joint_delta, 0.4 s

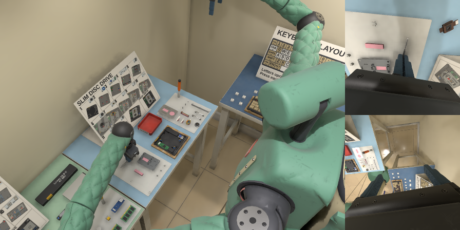R joints -27 87 54 105 94 -116 14, 543 -718 1226, 0 0 -100, 0 -100 0, 110. L joints 73 33 -90 114 -108 87 -24, 642 20 829, 0 0 -100, 96 -26 0, 3. Torso joints 671. Camera 174 535 1978, 27 -57 -78, -90 -44 0

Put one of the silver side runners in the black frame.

R501502501498501499500500 L521493492516516500446501 T497
